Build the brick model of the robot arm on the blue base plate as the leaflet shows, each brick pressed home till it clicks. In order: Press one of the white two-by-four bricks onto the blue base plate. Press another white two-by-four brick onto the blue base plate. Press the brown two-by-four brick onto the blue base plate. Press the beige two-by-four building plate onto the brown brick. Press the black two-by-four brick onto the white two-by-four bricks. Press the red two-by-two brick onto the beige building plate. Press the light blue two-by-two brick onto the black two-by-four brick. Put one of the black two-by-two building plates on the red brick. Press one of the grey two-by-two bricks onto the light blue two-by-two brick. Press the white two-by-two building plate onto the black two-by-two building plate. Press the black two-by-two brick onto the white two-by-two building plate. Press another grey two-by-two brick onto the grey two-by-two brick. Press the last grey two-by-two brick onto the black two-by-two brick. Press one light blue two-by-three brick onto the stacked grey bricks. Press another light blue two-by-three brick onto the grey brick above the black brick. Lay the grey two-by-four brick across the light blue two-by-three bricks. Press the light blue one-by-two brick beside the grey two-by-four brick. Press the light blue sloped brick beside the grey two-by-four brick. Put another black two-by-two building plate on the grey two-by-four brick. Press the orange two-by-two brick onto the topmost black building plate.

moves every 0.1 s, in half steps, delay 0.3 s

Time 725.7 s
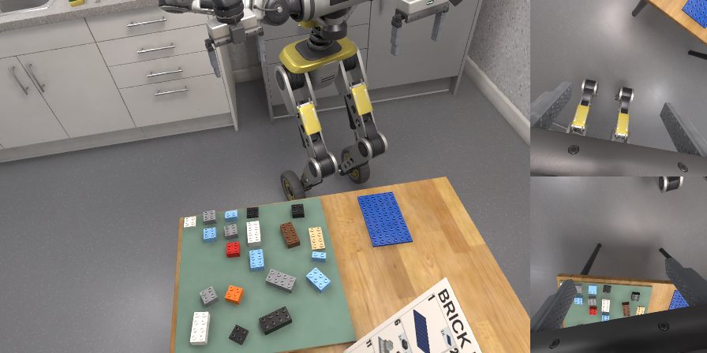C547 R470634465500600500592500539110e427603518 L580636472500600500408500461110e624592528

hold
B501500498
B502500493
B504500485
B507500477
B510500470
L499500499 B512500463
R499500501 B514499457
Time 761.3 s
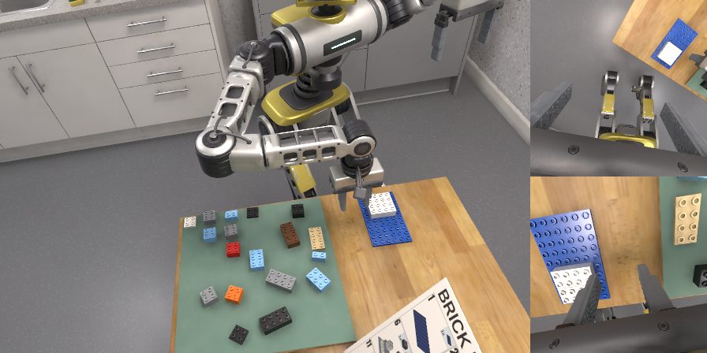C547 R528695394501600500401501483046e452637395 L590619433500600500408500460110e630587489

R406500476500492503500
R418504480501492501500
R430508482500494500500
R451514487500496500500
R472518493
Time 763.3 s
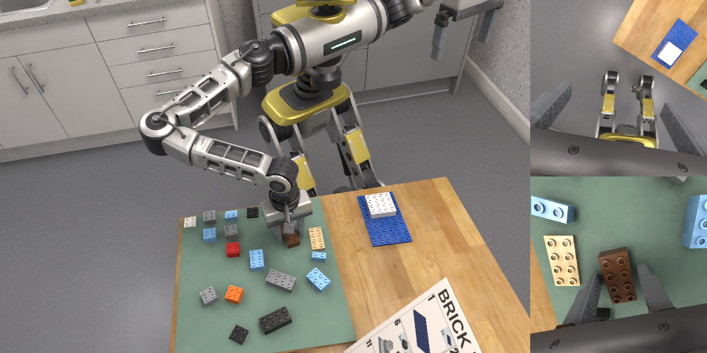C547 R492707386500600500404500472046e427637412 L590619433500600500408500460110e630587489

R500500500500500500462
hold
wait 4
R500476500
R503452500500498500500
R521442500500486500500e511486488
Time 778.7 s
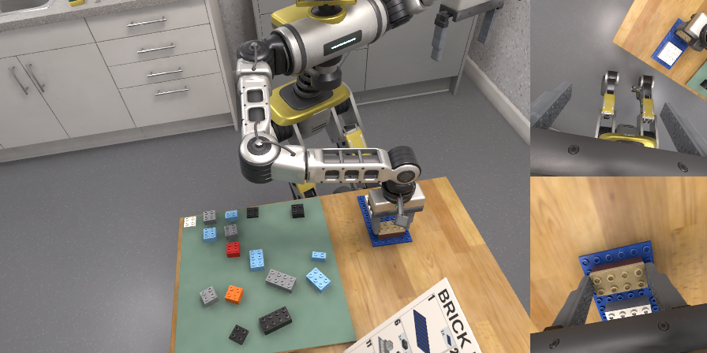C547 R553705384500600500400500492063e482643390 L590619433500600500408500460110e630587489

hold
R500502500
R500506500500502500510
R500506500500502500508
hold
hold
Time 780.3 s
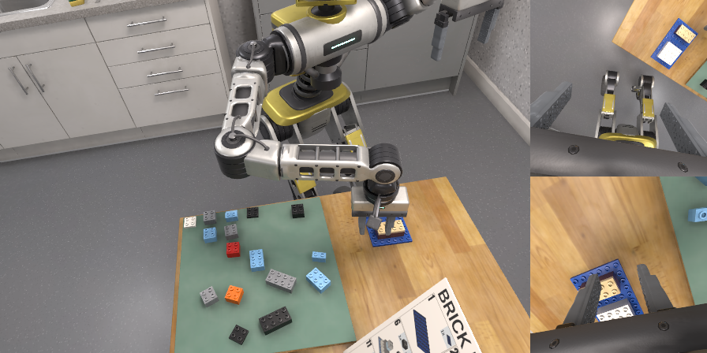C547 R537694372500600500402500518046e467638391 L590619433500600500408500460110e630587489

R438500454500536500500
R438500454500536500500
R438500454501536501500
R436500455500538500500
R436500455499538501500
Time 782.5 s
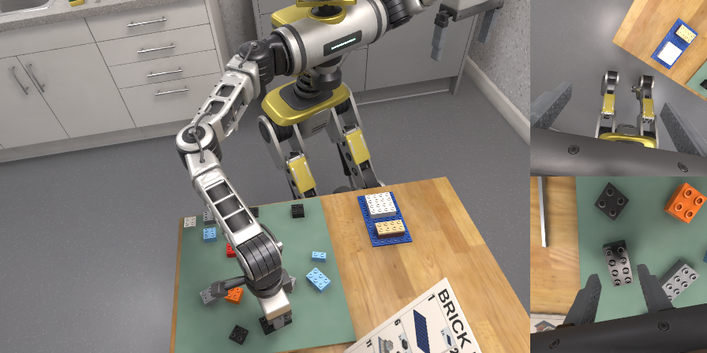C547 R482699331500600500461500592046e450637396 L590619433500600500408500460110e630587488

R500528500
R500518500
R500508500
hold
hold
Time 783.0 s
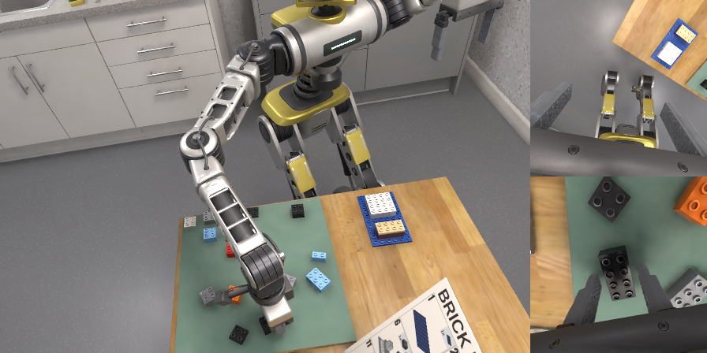C547 R482707332500600500461500592046e451641396 L590619433500600500408500460110e630587488

R500500500500500500460
R500502500500500500460
R500502500500500500460
hold
hold
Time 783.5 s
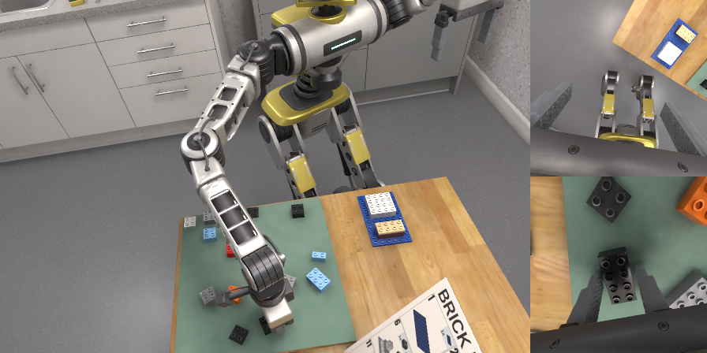C547 R482707332500600500461500592030e451641396 L590619433500600500408500460110e630587488

hold
R500476500
R504450502
R521436521500492500500
R543440545500480500500
R560458562500472500500
R569480572501468499500
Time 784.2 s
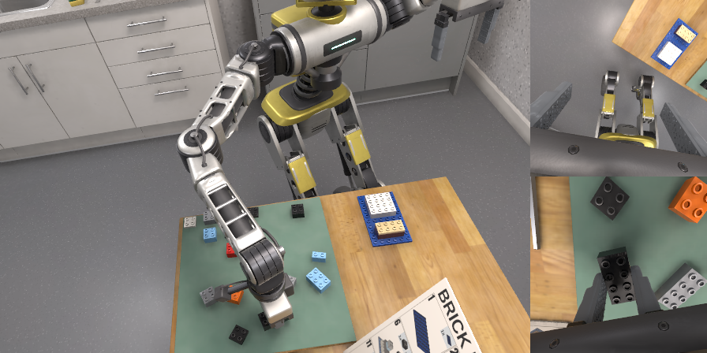C547 R484699334500600500458500591030e449638397 L590619433500600500408500460110e630587488

R572496575503466500500
R571502574503464500500
R569502572501462499500
R565502568501462499500
R563502565500464500500e520498490
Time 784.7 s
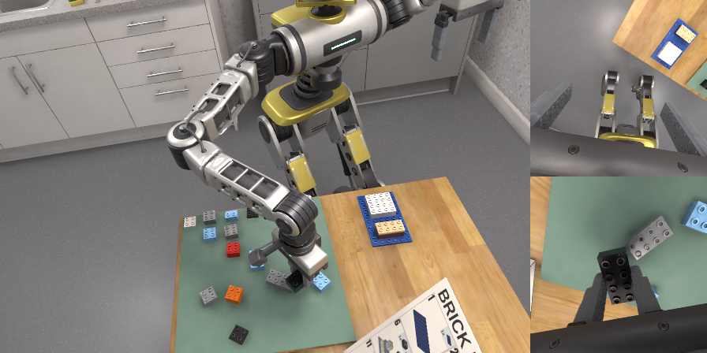C547 R502693352500600500433500574030e446636398 L590619433500600500408500460110e630587488

R561500563500464500500e526494487
R561500563500464500500
R561502563501464499500
R563502565501462499500
R564500566500462500500
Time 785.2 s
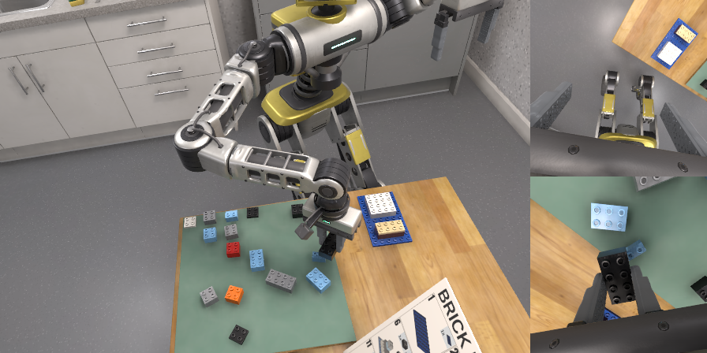C547 R519693371500600499412500547030e451636395 L590619433500600500408500460110e630587488

R568502571500464500500
R569502572503464500500
R569502572503466500500
R567504569500472500500
R556510560499478499500
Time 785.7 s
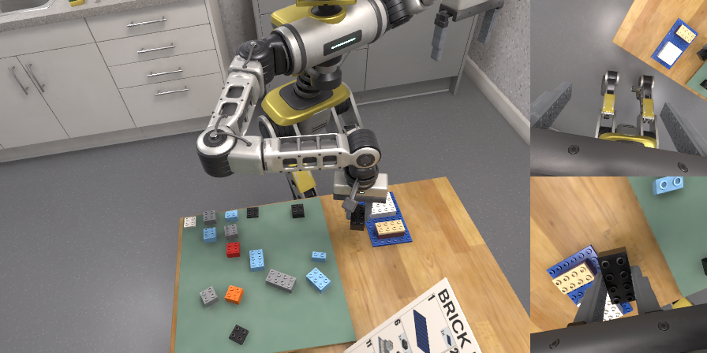C547 R537693389500600500401500513030e465638391 L590619433500600500408500460110e630587488

R544514547499484499500
R529518530501490499500
R517520517501494499500
R508518506500496500500
R501512501
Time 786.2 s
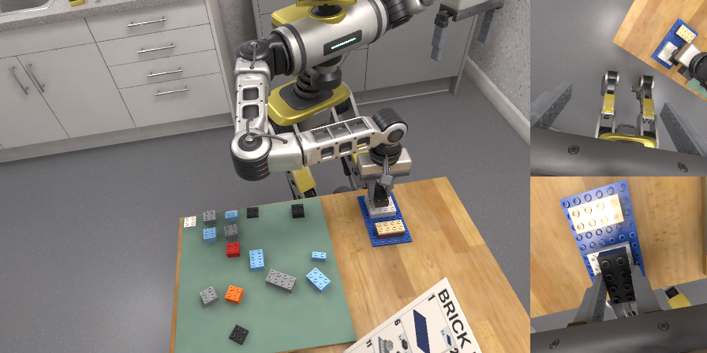C547 R550696404500600500400500494030e480641390 L590619433500600500408500460110e630587488

R500508500
hold
R500502500
R500502500
hold
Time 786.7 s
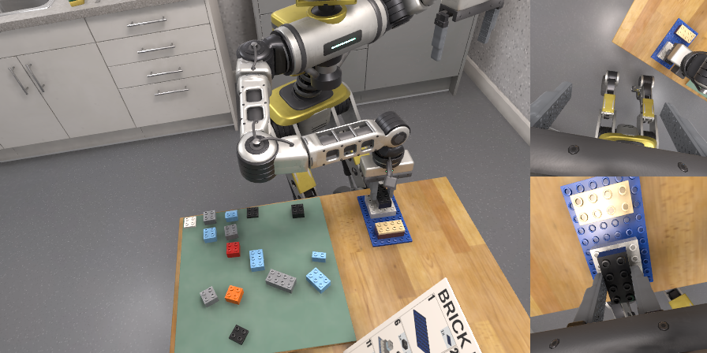C547 R551700405500600500400500492030e481642390 L590619433500600500408500460110e630587489

hold
hold
R500506500
R499512499
R500512500e500500500
R500510500500502500500e500498500
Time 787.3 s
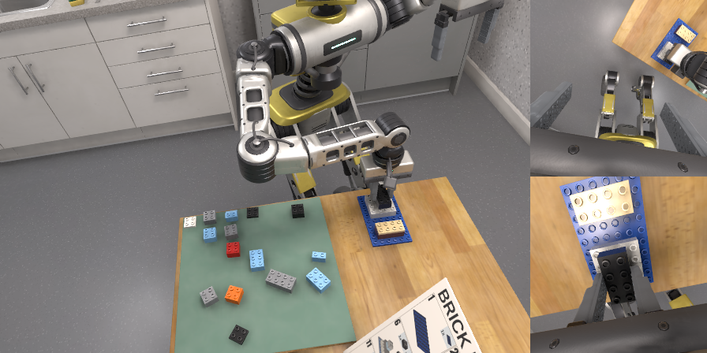C547 R551700405500600500400500492030e481643390 L590619433500600500408500460110e630587489

R500508500
R500510500
R500514500
R500520500
R500528500
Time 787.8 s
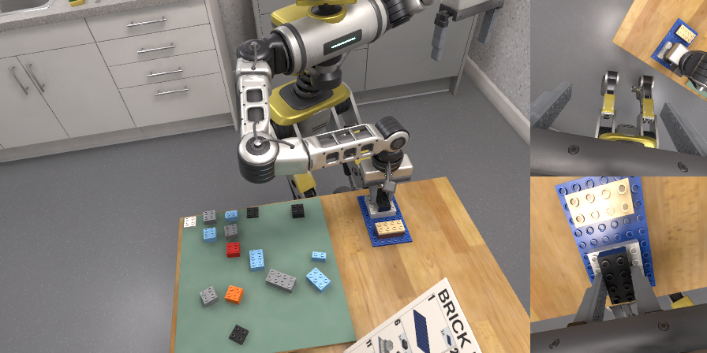C547 R551703405500600500400500493030e481643391 L590619433500600500408500460110e631587489

R500532500
hold
R500526500
R500516500
R500504500
R500500500
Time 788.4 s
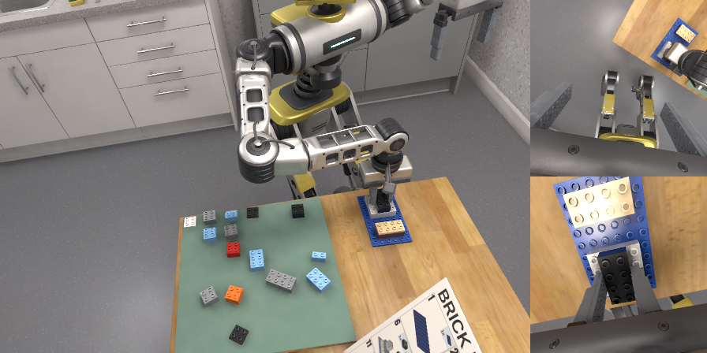C547 R551704405500600500400500493030e481644391 L590619434500600500408500460110e631587488

R500496500
R500494500
hold
hold
hold
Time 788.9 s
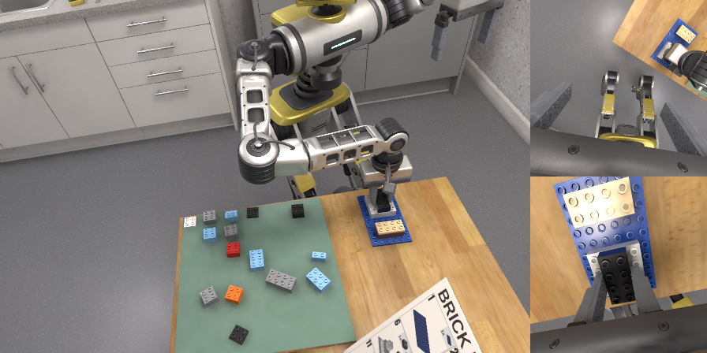C547 R551703405500600500400500493030e481643391 L590619433500600500408500460110e631587489

R500502500
R500506500500500500510
R500504500500500500509
hold
R500500500
R500496500
R500478500
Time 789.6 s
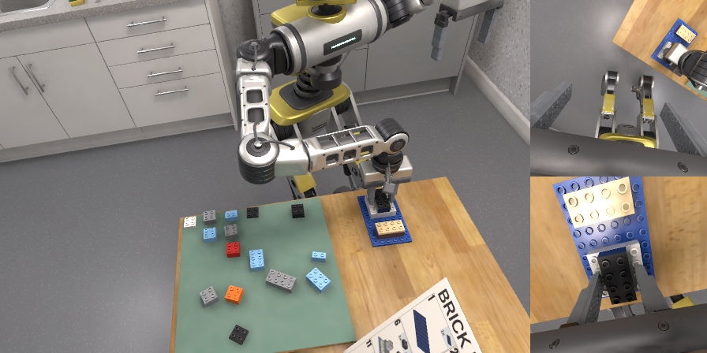C547 R551704405500600500400500493039e481644391 L590619433500600500408500460110e631587489

R493456498
R465448491
R436452482500500500507
R414470475
R404488473
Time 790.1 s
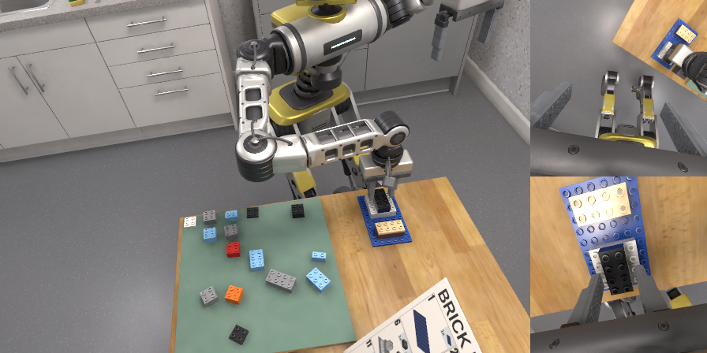C547 R548696404500600500400500493039e477640390 L590619433500600500408500460110e631587489

R401498473
R402502474
R402504474
R401504473501502501500
R401504473
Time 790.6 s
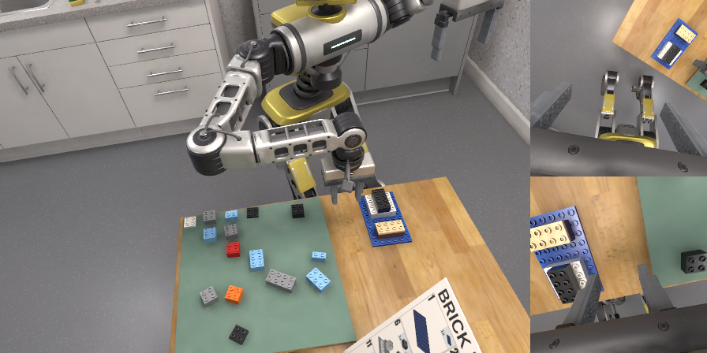C547 R523692397501600500400500493046e450637396 L590619433500600500408500460110e631587489

R401504473
R401504473
R401504473499502501500
R401504473
R400504471
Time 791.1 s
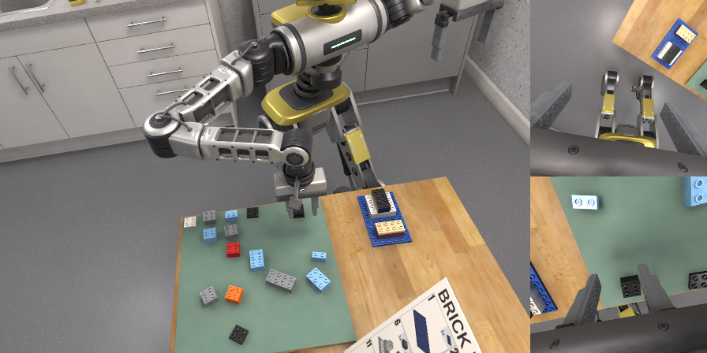C547 R496693389500600501400500494046e427634412 L590619433500600500408500460110e631587489

R401504473
R404506473
R414508475
R426514480e484498530
R450518486e489502518
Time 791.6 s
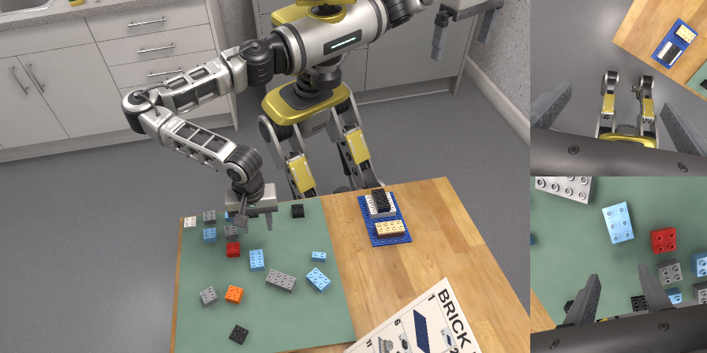C547 R469694381500600500400500494046e414630428 L590619433500600500408500460110e631587489

R471518491500502500500e495502507
R486512496e499502501
hold
hold
hold
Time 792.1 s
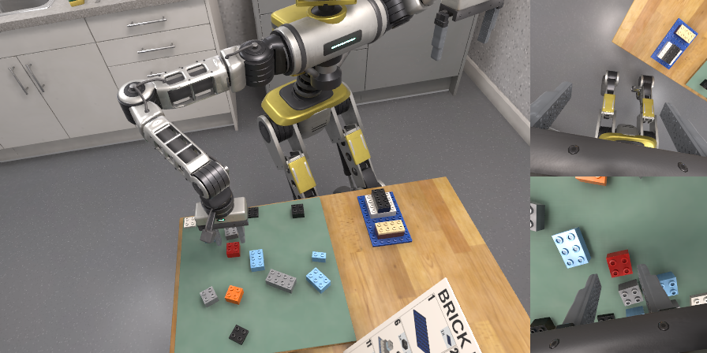C547 R456698378500600500400500495046e412630433 L590619433500600500408500460110e630587489

R501512499
R503524500
R501532501
R500534500
R500528500
R500518500
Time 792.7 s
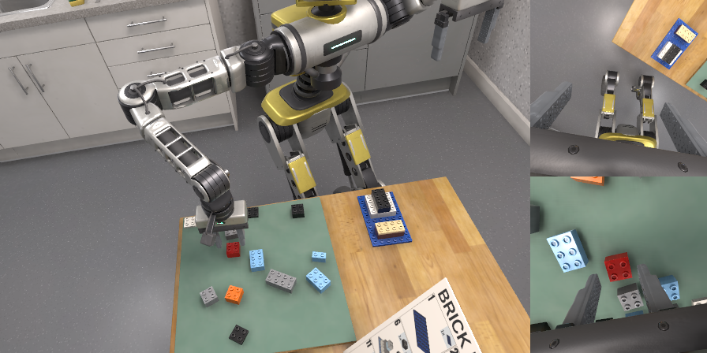C547 R457703378500600500400500495046e412630432 L590619433500600500408500460110e630587489

R500510500
hold
hold
R500498500500500500460
R500500500500500500460
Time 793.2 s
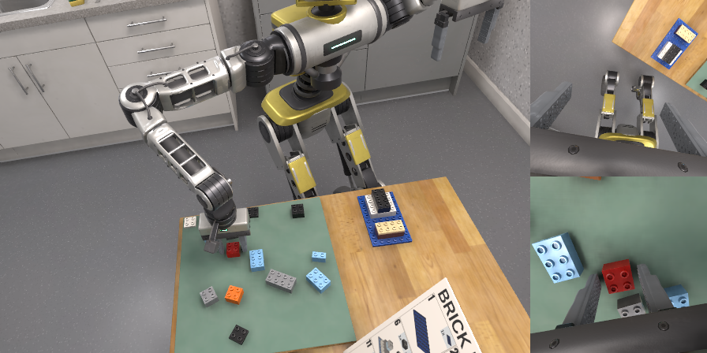C547 R457707378500600500400500495046e413630431 L590619433500600500408500460110e630587489

R500500500500500500468
R500502500
hold
hold
R500476500
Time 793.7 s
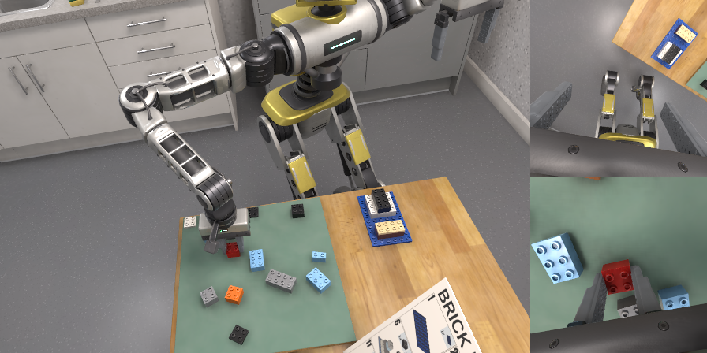C547 R457707378500600500400500495030e413630431 L590619433500600500408500460110e630587489

R506450500
R530436503
R559438504
R585458505
R599480506
R604492506
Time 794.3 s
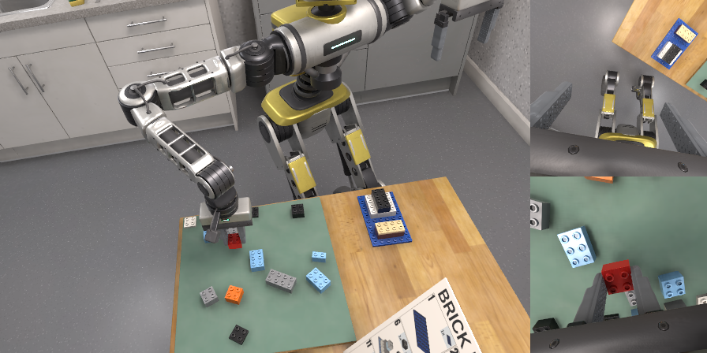C547 R463695378500600500400500495030e414630430 L590619433500600500408500460110e630587489

R607496506
R606498508500498500500e559506428
R606500508
R607498506
R606498508
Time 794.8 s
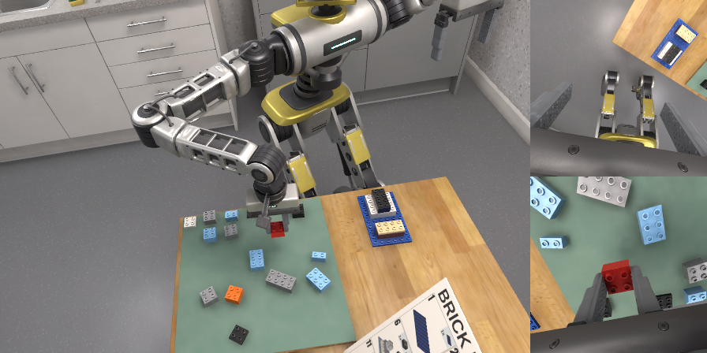C547 R491692380499600500400499495030e427633412 L590619433500600500408500460110e630587488

R606498508499498499500
R606500508
R604498506
R604498506
R602500506500498497500
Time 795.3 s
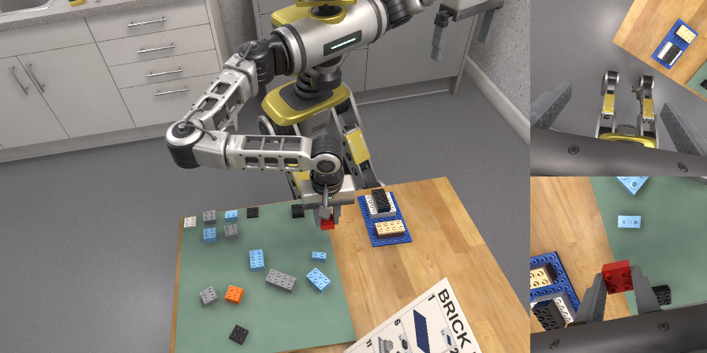C547 R523692383499600500400499494030e450636396 L590619433500600500408500460110e630587488

R595502507
R580506506
R565512504
R541518501
R523520501
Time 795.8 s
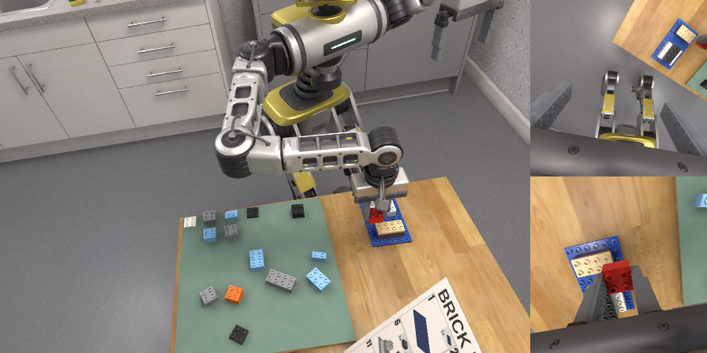C547 R547692385500600500400500493030e475638390 L590619433500600500408500460110e630587489

R508518501
R503512500
R500508500
hold
R500504500
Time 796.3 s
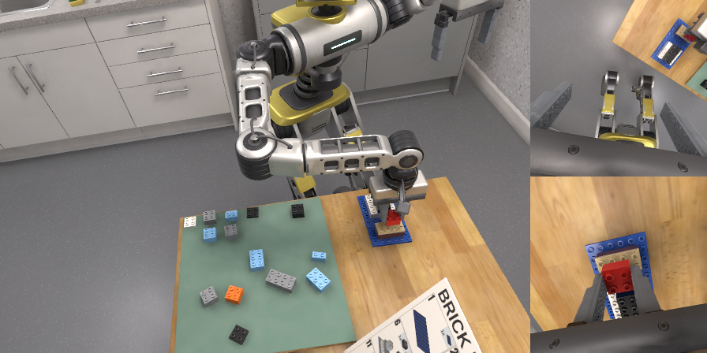C547 R553697385500600500400500493030e481640390 L590619433500600500408500460110e630587488

hold
hold
hold
R499504501
R497510500e497496500
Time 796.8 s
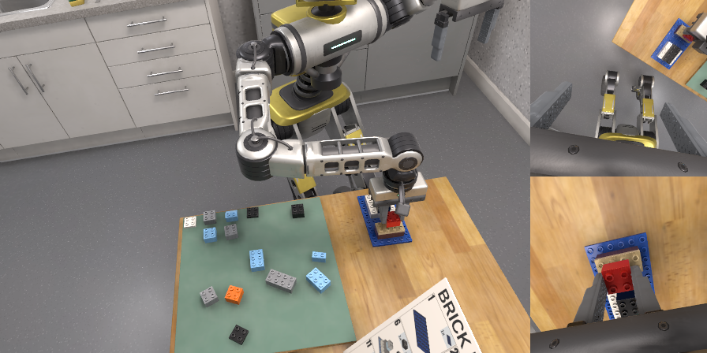C547 R553697385500600500400500493030e481640390 L590619433500600500408500460110e630587489

R499514499
R501512499
R501512501
R500510500
R500508500
R500508500
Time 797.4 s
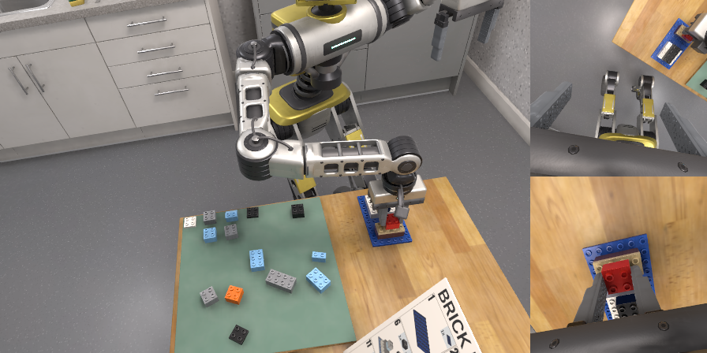C547 R553700385500600500400500493030e481641390 L590619433500600500408500460110e631587489

R500510500
R500516500
R500518500
R500518500
hold
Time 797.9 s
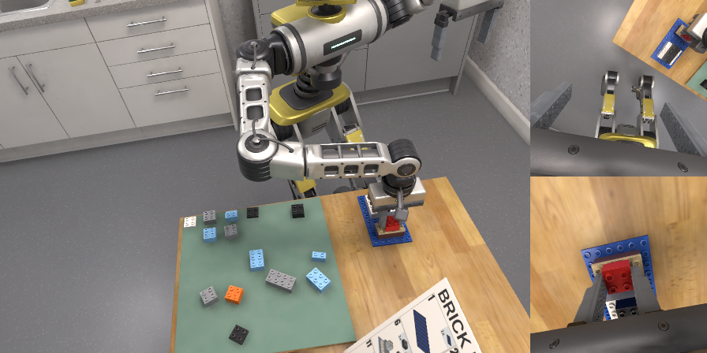C547 R553702385501600500400501493030e481642390 L590619433500600500408500460110e631587489

hold
R500510500
R500504500
R500500500
R500496500
hold
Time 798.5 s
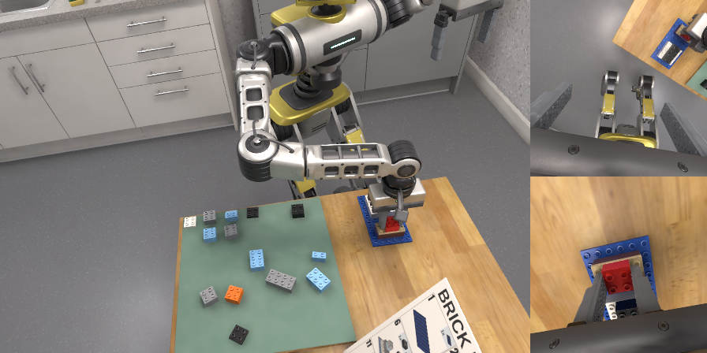C547 R553702385500600500400500493030e481642390 L590619433500600500408500460110e631587489

R500496500
hold
hold
R500502500
R500504500500500500510
R500504500501500501509
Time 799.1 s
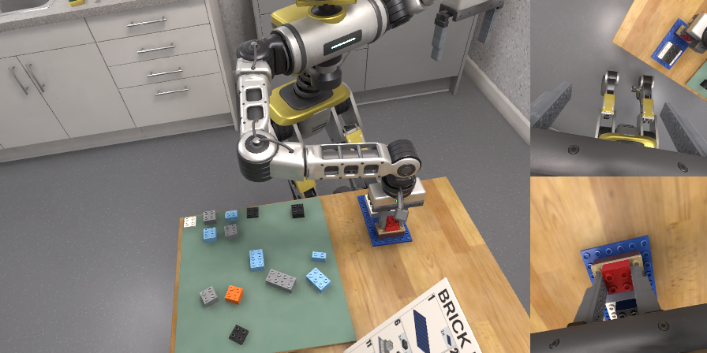C547 R553702385500600500400500493030e481641390 L590619433500600500408500460110e630587489

hold
hold
R500496500
R499476501
R493454501
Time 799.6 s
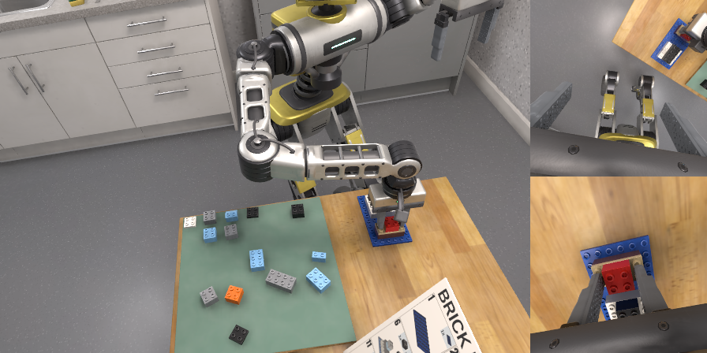C547 R553702385500600500400500493039e481642390 L590619433500600500408500460110e630587489

R463448501
R430452503500500500507
R408470504500498500500
R399490507
R396500507
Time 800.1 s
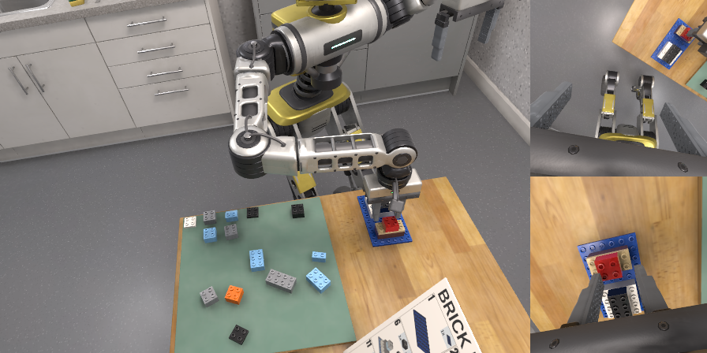C547 R545692385500600500400500493046e473637390 L590619433500600500408500460110e631587489

R396504504
R396506504
R396506507500498500500
R396504507
R395504505501498501500
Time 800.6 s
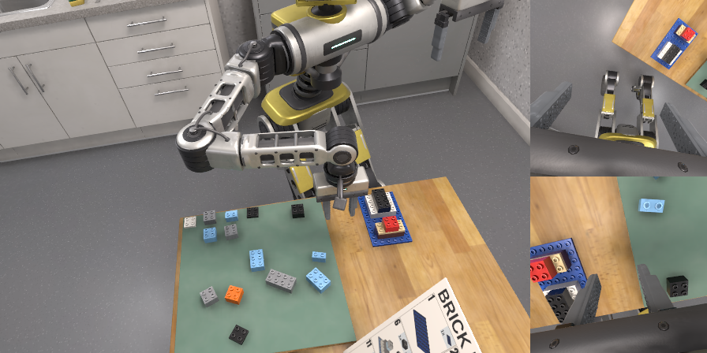C547 R517691386500600500400500492046e445636398 L590619433500600500408500460110e631587489

R395506505
R395506505
R396504507
R396504507500498500500
R396504507
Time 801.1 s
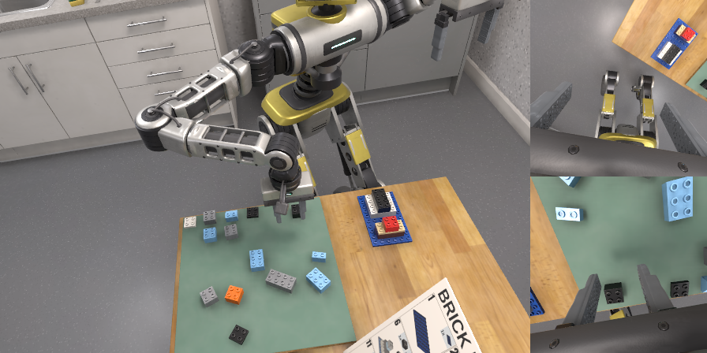C547 R488692388500600500400500490046e422633417 L590619433500600500408500460110e631587489

R395506505e461488580
R396506504500498503500e468492579
R398506505
R406510506
R422514505
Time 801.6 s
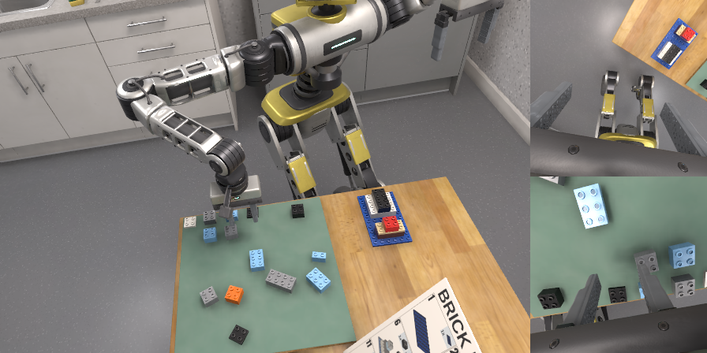C547 R460694389500600500401500489046e409629440 L590619433500600500408500460110e631587489

R446518502
R469518501
R487512501500500500500
R496504501
hold
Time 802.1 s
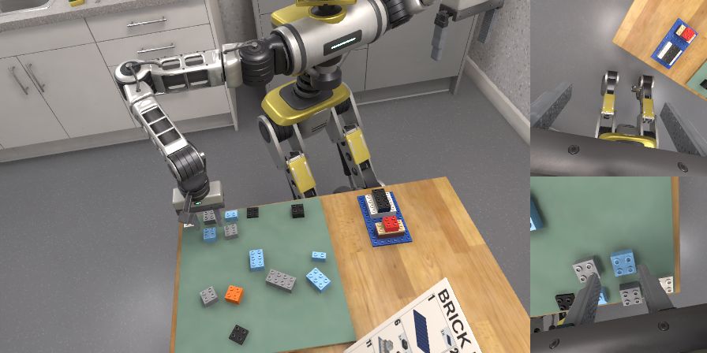C547 R441698390500600500401500488046e407626451 L590619433500600500408500460110e630587489

hold
R500512500
R500526500
R500534500
R501532499
R500526500
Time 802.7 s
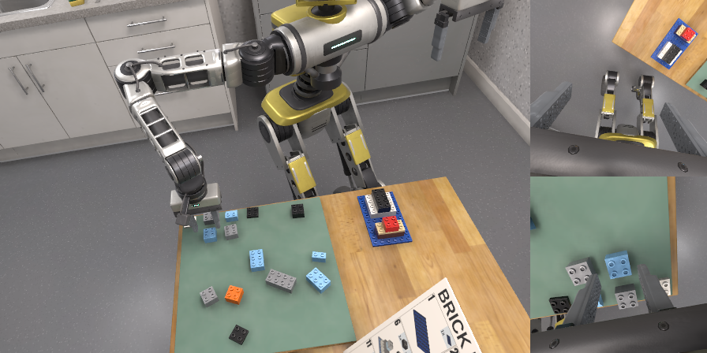C547 R441700390500600500401500488046e407626451 L590619433500600500408500460110e630587489

R500520500e500508494
hold
hold
hold
R500500500500500500460
